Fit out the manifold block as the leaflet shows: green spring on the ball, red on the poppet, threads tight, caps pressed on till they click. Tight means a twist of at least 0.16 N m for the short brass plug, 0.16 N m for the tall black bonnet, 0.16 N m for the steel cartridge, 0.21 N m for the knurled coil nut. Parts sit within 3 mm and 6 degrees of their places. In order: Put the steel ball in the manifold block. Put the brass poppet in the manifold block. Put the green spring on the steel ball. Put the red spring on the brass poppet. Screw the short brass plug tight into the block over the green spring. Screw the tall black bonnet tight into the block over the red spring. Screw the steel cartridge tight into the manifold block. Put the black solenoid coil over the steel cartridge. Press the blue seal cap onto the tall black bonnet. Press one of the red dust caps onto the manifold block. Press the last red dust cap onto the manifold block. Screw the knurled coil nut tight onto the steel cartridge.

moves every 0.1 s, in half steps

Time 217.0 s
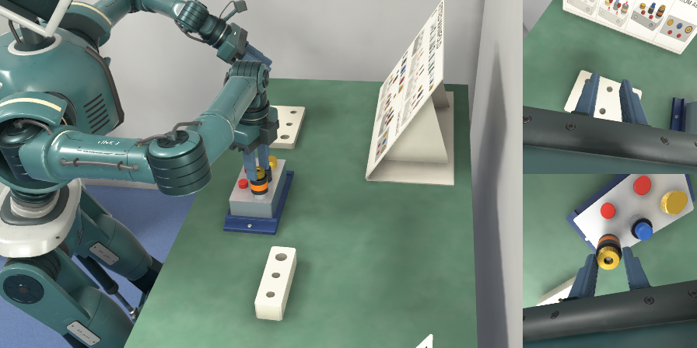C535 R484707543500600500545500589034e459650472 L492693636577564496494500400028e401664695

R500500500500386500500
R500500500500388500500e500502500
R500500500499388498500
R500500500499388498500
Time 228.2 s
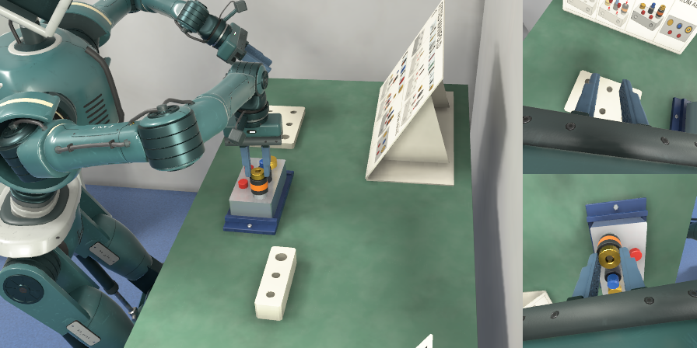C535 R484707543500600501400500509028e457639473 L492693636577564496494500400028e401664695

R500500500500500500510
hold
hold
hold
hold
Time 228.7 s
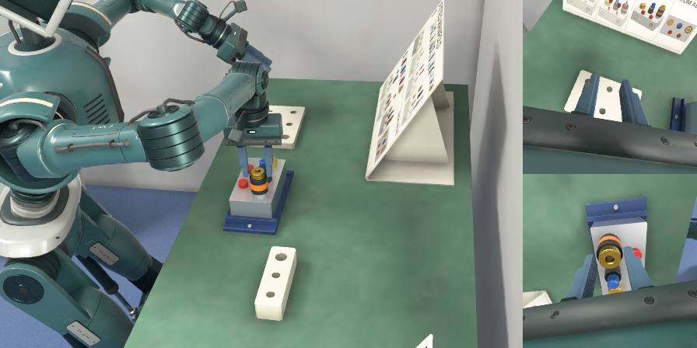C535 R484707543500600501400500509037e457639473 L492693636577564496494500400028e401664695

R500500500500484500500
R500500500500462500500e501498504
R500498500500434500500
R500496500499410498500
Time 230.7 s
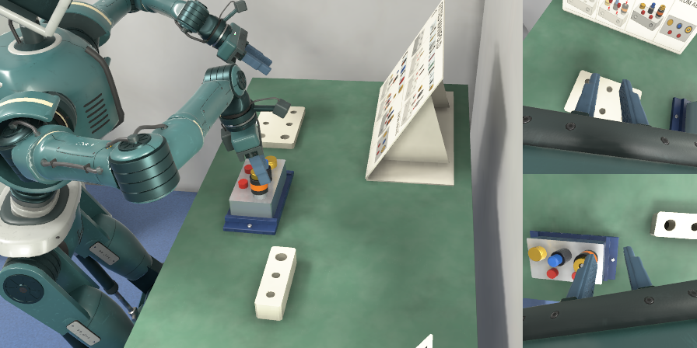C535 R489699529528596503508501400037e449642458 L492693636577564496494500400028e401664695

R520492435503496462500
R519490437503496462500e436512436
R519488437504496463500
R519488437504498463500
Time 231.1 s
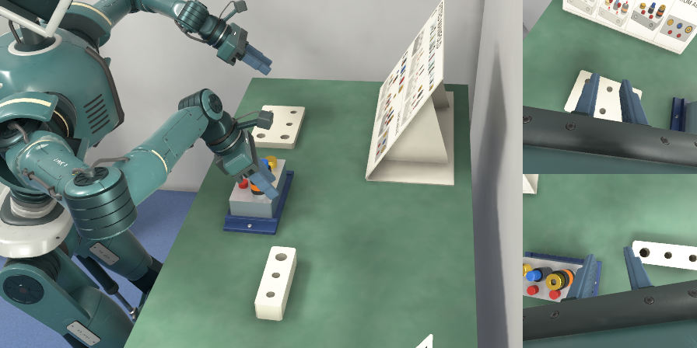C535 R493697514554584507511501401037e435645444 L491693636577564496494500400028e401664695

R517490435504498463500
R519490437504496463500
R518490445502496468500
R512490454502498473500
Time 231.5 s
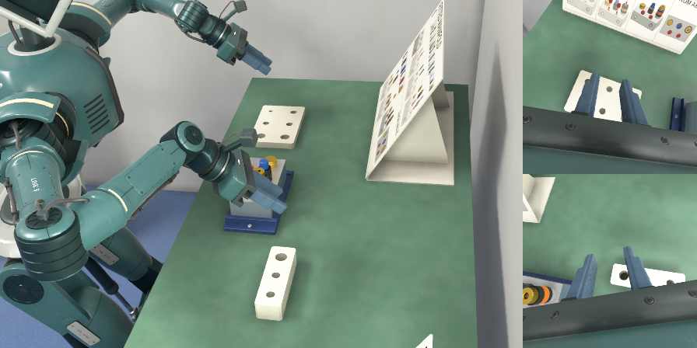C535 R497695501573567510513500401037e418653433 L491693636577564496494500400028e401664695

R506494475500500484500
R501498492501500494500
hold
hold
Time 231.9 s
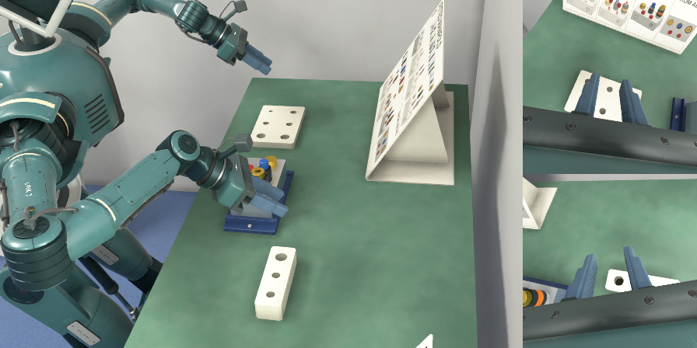C535 R497694499576564510514499401037e413655431 L492693636577564496495500400028e401664695

hold
hold
hold
hold
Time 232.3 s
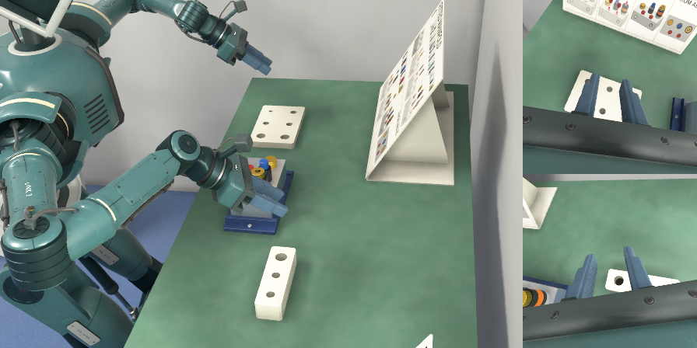C535 R497694499576564510514499401037e413655431 L492693636577564496494500400028e401664695

hold
hold
hold
hold
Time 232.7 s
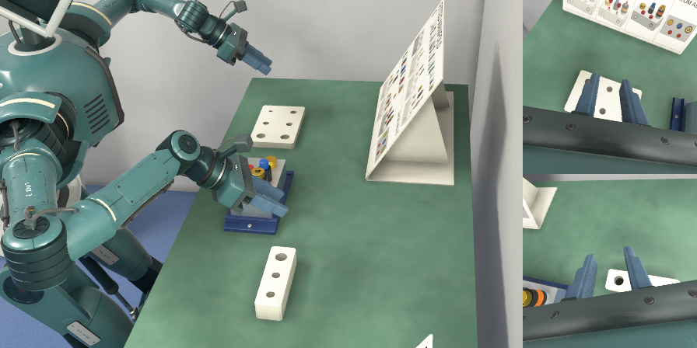C535 R497694499576564510514499401037e413655431 L492693636577564496494500400028e401664695

done
